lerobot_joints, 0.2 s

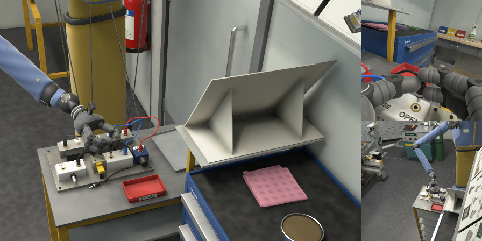R joints 32 66 -81 100 42 -18 146, 815 -463 107, 98 11 -16, 13 -98 13, 0, tips 0 -13 159, 15 3 158, -15 12 161. Torso joints 909. Base. Camera 1937 -1088 1116, -63 52 -57, 60 80 6
{"j1.pos": 32.2, "j2.pos": 65.6, "j3.pos": -81.2, "j4.pos": 100.1, "j5.pos": 42.2, "j6.pos": -17.6, "j7.pos": 145.8, "grip.pos": 0, "thumb_x.pos": 0.0, "thumb_y.pos": -12.6, "thumb_z.pos": 158.9, "index_x.pos": 15.2, "index_y.pos": 3.4, "index_z.pos": 158.1, "middle_x.pos": -15.2, "middle_y.pos": 12.4, "middle_z.pos": 160.8, "t1.pos": 909.1, "forward.pos": 0.0, "left.pos": 0.0, "turn_left.pos": 0.0}

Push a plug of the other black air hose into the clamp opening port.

{"j1.pos": 33.3, "j2.pos": 66.8, "j3.pos": -80.4, "j4.pos": 100.5, "j5.pos": 39.3, "j6.pos": -17.9, "j7.pos": 147.4, "grip.pos": 0, "thumb_x.pos": 0.0, "thumb_y.pos": 3.2, "thumb_z.pos": 147.8, "index_x.pos": 15.2, "index_y.pos": -4.1, "index_z.pos": 152.6, "middle_x.pos": -15.2, "middle_y.pos": -4.8, "middle_z.pos": 151.3, "t1.pos": 909.2, "forward.pos": 0.0, "left.pos": 0.0, "turn_left.pos": 0.0}
